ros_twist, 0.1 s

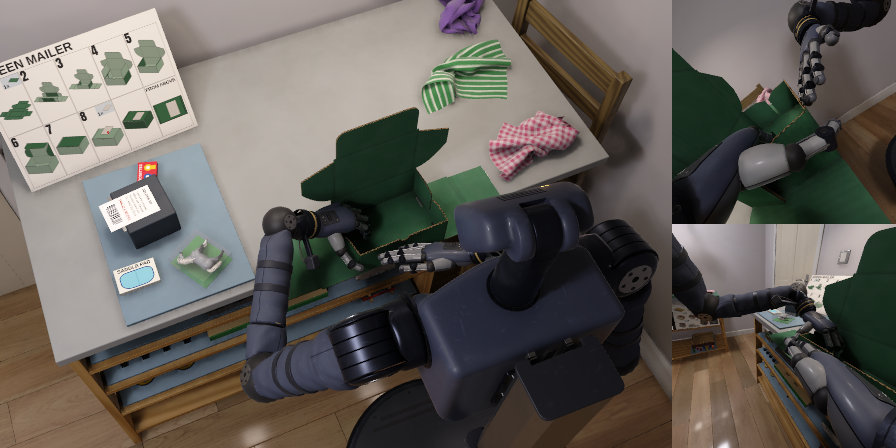R 266 12 845, -27 52 -81, 72 67 20, 30, tips 55 104 74, 27 144 97, 4 153 102, -17 143 100, -39 122 86. L 446 99 808, -1 -29 -96, -10 95 -29, 29, tips 107 -37 72, 21 -80 125, 6 -81 125, -13 -81 121, -33 -82 110. Base. Camera -342 435 2307, 48 -18 -86, -35 -94 0

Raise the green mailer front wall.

right_twist: {linear: {x: 0.000, y: 0.000, z: 0.000}, angular: {x: 0.00, y: 0.00, z: 0.00}}
right_gripper: {position: 0.030}
right_thumb: {thumb_x: 0.000, thumb_y: 0.000, thumb_z: 0.000}
right_index: {index_x: 0.000, index_y: 0.000, index_z: 0.000}
right_middle: {middle_x: 0.000, middle_y: 0.000, middle_z: 0.000}
right_ring: {ring_x: 0.000, ring_y: 0.000, ring_z: 0.000}
right_little: {little_x: 0.000, little_y: 0.000, little_z: 0.000}
left_twist: {linear: {x: 0.000, y: 0.000, z: 0.000}, angular: {x: 0.00, y: 0.00, z: 0.00}}
left_gripper: {position: 0.016}
left_thumb: {thumb_x: -0.067, thumb_y: -0.143, thumb_z: 0.052}
left_index: {index_x: 0.000, index_y: 0.000, index_z: 0.000}
left_middle: {middle_x: -0.010, middle_y: 0.001, middle_z: 0.003}
left_ring: {ring_x: 0.000, ring_y: 0.000, ring_z: 0.000}
left_little: {little_x: 0.000, little_y: 0.000, little_z: 0.000}
cmd_vel: {linear: {x: 0.000, y: 0.000}, angular: {z: 0.00}}
